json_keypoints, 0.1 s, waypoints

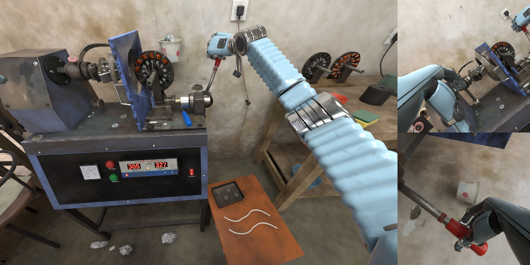R 881 -155 1077, 71 -51 -48, 61 79 8, 11, tips 16 72 128, 25 99 128, 6 101 128, -11 107 122, -29 106 106. L 418 376 1113, 34 -3 -94, -94 8 -34, 108, tips 16 -23 126, 25 -155 127, 6 -155 127, -11 -156 122, -28 -156 103. Camera 178 -5 1227, 76 -6 -65, -7 -100 0
{"right": {"points": [795.0, -93.4, 1134.4, 871.3, -167.0, 1076.1, 890.3, -142.7, 1078.5], "thumb": [15.8, 72.4, 128.0], "index": [24.9, 98.7, 128.2], "middle": [5.7, 101.0, 128.3], "ring": [-11.3, 107.1, 122.4], "little": [-28.5, 106.2, 105.6]}, "left": {"points": [377.4, 380.5, 1225.4, 358.2, 381.7, 1090.8, 478.1, 371.2, 1134.4], "thumb": [16.1, -22.9, 126.4], "index": [24.9, -155.2, 127.3], "middle": [6.5, -155.1, 127.3], "ring": [-11.4, -155.8, 122.4], "little": [-28.0, -155.7, 103.1]}}

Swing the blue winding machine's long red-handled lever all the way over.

{"right": {"points": [792.1, -147.5, 1131.5, 870.8, -202.3, 1058.7, 883.3, -187.5, 1063.8], "thumb": [17.1, 88.7, 122.8], "index": [22.7, 86.2, 123.4], "middle": [5.5, 91.0, 124.4], "ring": [-11.2, 104.2, 122.0], "little": [-27.2, 103.0, 106.0]}, "left": {"points": [377.0, 379.0, 1225.4, 357.4, 380.6, 1090.8, 477.4, 370.3, 1134.0]}}
